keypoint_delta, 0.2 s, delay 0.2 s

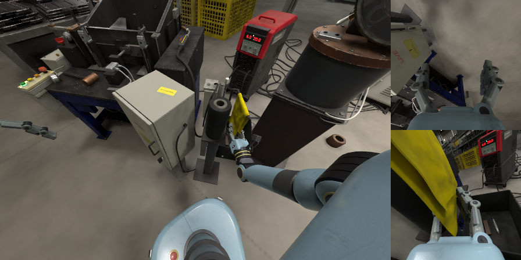R 178 501 382, -11 1 99, 92 37 10, 2. L -437 302 154, 0 100 0, -84 0 -55, 104. Camera 1160, 0 82 58, 100 0 0

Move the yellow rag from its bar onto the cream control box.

R502497483504503501495501500 L500500500
